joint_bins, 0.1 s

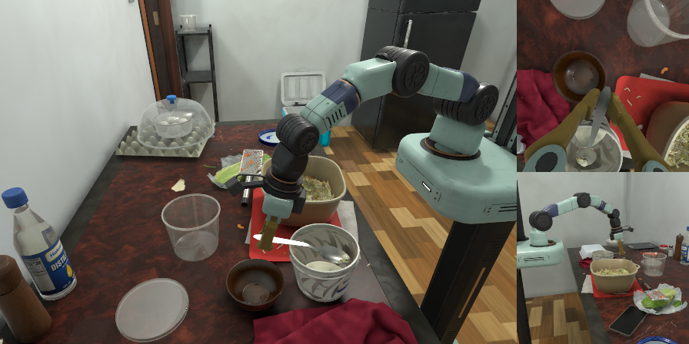R joints -20 60 60 -8 49 -142, 478 126 856, 21 -3 -98, -24 -97 -2, 11. Torso joints 708. Camera 534 583 1281, -8 -85 -51, -100 10 -1

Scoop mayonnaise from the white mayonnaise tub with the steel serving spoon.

130 129 124 130 134 132 0 128
